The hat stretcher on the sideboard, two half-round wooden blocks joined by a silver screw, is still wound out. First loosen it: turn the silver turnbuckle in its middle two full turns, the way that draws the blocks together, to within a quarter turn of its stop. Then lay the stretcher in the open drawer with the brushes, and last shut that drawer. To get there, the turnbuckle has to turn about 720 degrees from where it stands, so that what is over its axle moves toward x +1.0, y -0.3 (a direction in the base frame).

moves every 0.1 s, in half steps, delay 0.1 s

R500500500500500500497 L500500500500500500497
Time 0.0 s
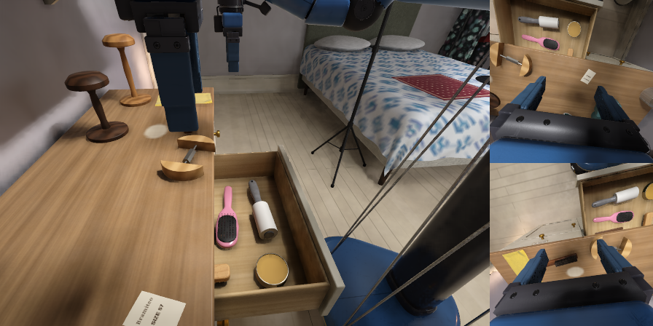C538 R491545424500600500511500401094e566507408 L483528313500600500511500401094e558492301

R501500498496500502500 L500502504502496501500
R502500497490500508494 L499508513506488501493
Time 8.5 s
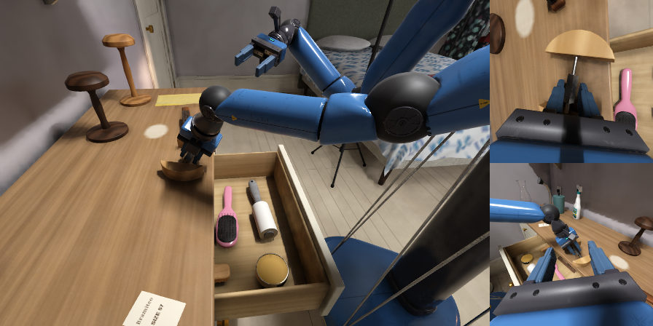C538 R501543414440527425420475555062e589568415 L461596381457584534585550485028e555533325

hold
hold
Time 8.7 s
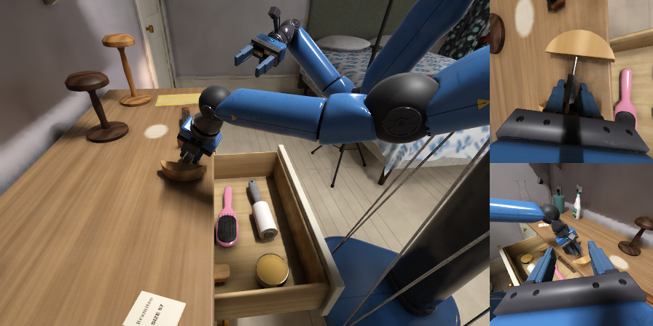C538 R501543414440527425420475555062e589568415 L461596381458584534585550484028e555532325

hold
R497502501
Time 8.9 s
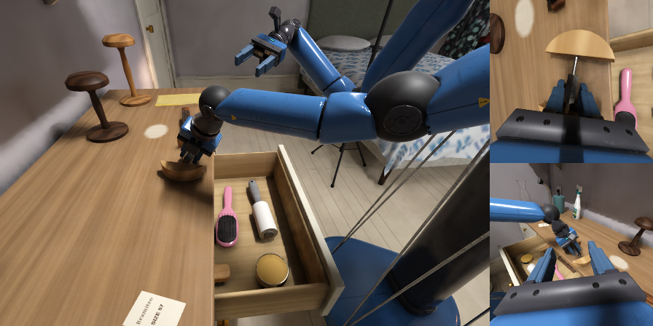C538 R501543414440527425420475555062e589568415 L461596381458584534585550484025e555532325

L500504500
hold
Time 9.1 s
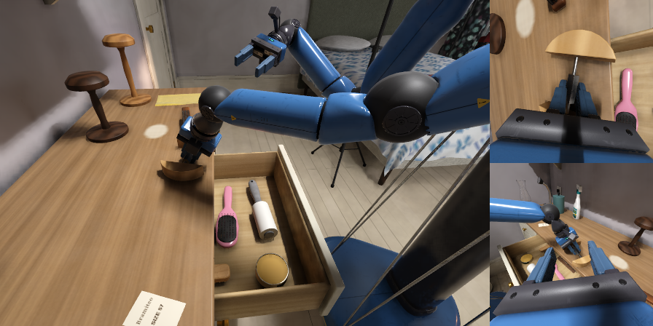C538 R501543414440527425420475555062e589568415 L460596381457583534585550485021e555533325

hold
L509480496
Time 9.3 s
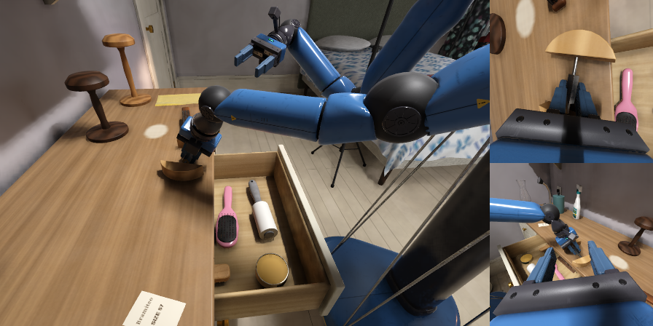C538 R501543414440527425420475555062e589568415 L460596381457583535585550485021e555533325

L518452490
L523424486
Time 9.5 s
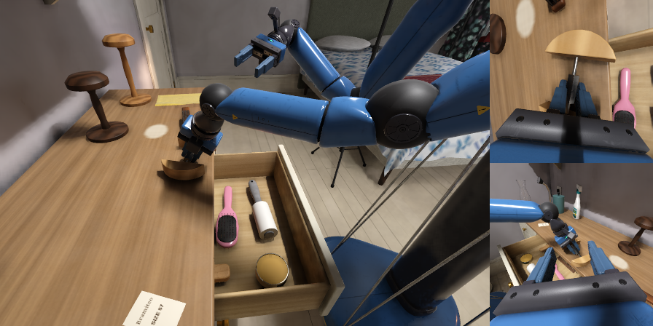C538 R500543414440527425420475555062e589568415 L462592380458584534585550484021e558537324

L528416484
L520444491
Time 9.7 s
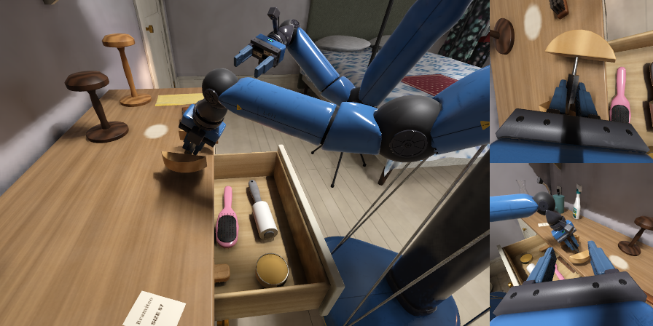C538 R500543414440527425420475555062e589568415 L465583379457584534585550485021e561541322

L507480497
hold
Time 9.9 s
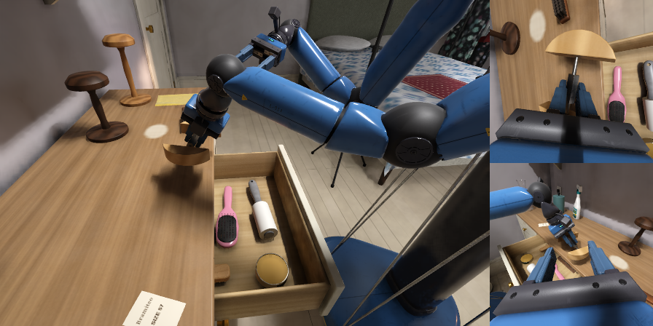C538 R501543414440527425420475555062e589568415 L466581378457584534585550485021e562542322

hold
hold
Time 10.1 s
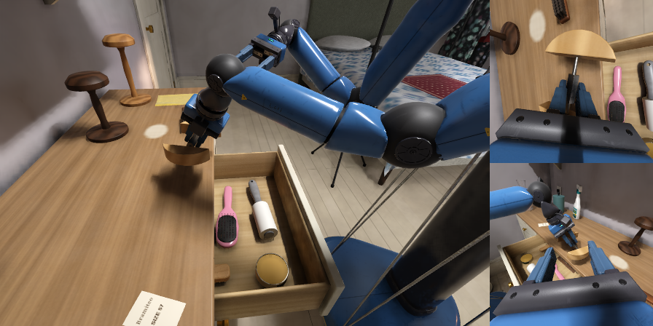C538 R500543414440527425420475555062e589568415 L466581378458584534585550484021e562542322

hold
L500492500
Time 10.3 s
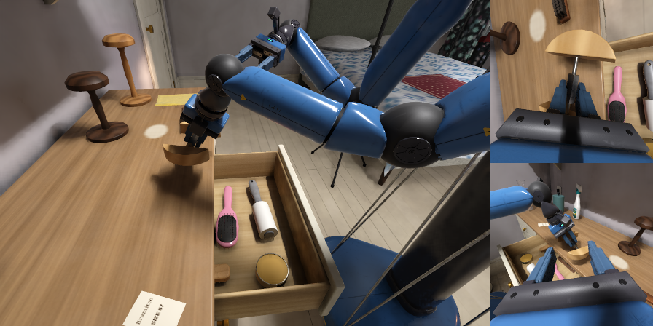C538 R500543414440527425420475555062e589568415 L466581378457584534585550485021e561542322

hold
hold
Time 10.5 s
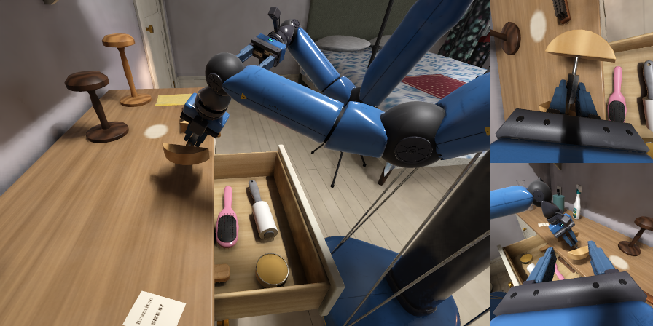C538 R500543414440527425420475555062e589568415 L466580378457584534585550485021e561541322

hold
R501504487497502498500 L502496485505502508500
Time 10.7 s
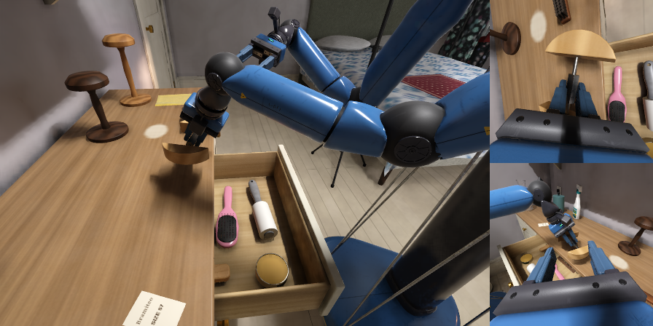C538 R500543414440527425420475555062e589568415 L465581378457584534585550485021e561541322

R501508468493504496500 L501492468508506514500
R504516437490506496500 L501490449513510522500
